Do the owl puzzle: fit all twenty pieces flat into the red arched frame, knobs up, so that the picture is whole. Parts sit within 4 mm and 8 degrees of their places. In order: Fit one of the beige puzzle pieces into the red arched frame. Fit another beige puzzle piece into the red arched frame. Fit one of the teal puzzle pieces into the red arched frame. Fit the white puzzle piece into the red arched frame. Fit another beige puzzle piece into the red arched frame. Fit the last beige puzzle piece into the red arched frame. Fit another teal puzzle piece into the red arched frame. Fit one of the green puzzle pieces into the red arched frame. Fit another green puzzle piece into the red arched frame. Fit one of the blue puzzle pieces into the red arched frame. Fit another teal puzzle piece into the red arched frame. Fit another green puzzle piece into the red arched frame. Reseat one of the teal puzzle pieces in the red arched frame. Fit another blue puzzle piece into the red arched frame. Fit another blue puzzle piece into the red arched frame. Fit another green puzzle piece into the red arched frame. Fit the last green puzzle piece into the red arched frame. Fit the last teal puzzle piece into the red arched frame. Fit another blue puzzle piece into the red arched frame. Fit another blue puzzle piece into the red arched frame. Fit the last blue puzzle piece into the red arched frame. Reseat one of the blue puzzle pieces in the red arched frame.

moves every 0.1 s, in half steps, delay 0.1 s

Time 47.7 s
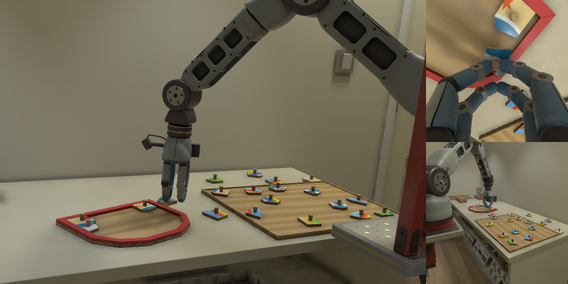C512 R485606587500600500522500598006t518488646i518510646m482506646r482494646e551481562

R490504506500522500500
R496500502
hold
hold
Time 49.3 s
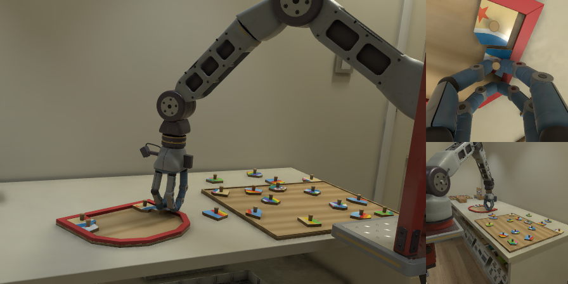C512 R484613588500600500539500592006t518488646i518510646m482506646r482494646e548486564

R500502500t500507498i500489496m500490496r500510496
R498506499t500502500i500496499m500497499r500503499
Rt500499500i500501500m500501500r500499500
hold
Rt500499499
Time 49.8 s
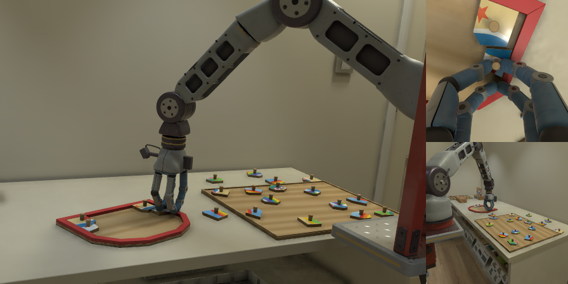C512 R484614588500600500539500592008t518487646i518511646m482507646r482493646e547486564

R500498500i500501500m500501500r500499500
R501484503t500497500i500503500m500503500r500497500
R503466506t500493500i500507500m500509500r500491500
R517454519500494500500t500491500i500509500m500513500r500487500
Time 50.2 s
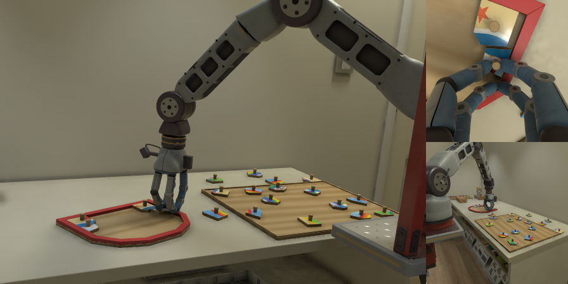C512 R484612588500600500539500592012t518485646i518513646m482509646r482491646e549484564

R530452536500484500500t500493500
R551468560500474500500t500498501m500508501
R567488579500464500500r500496501
R578498597500458500500
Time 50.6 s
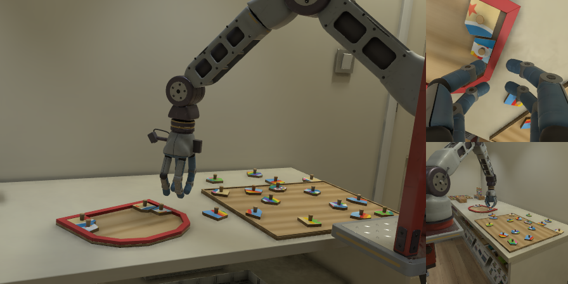C512 R490604595500600500529500596028t518477646i518521646m482520646r482480646e554479567

R581498606500454500500
R589500608500454500500
R593502606500452500500
R595502607501452498500
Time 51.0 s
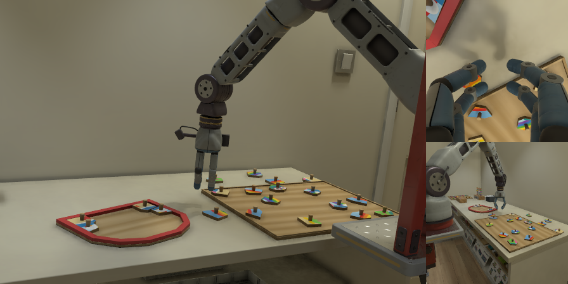C512 R510604619500600499493500600027t518478647i518522646m482522647r482478647e566475581

R594500609501452498500
R595498607501452498500
R594498604500452500500
R591498605500452500500
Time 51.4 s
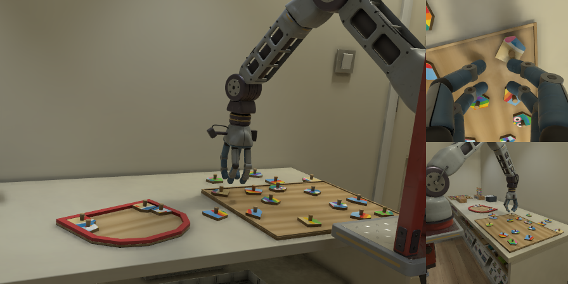C512 R530604642500600500459500591027t518478647i518522646m482522647r482478647e577476593

R589498606501452498500
R587500605503452499500
R588502603503452499500
R590504604500452500500
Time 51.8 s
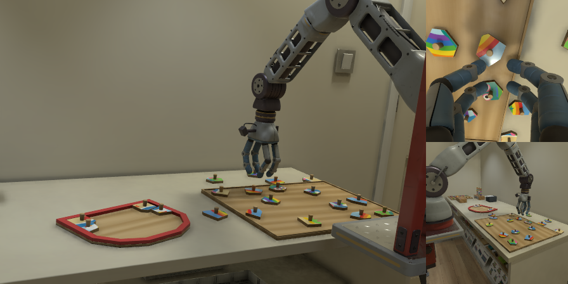C512 R549604663500600500431500572027t518478647i518522646m482522647r482478647e588479605

R591502605500452500500
R591502605501452498500
R591500605503452499500
R592504603500452500500
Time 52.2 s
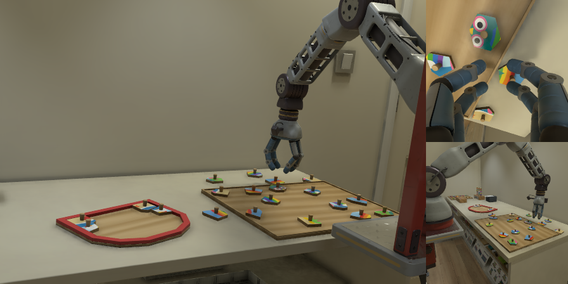C512 R568604685500600500410500544027t518478647i518522646m482522647r482478647e598487616

R594506600500454500500
R584514589501458498500
R571516577503464499500
R550516557502474501500
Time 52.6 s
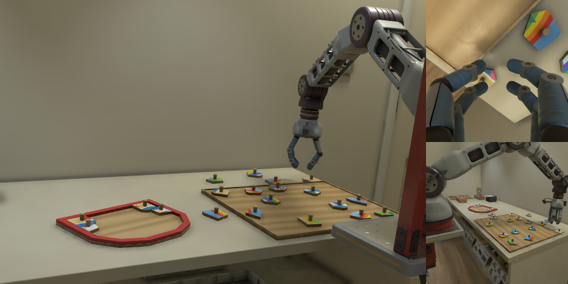C512 R586606705500600500401500514027t518478647i518522646m482522647r482478647e608499626

R532512540502482501500
R516508521
hold
R500500500501500498500
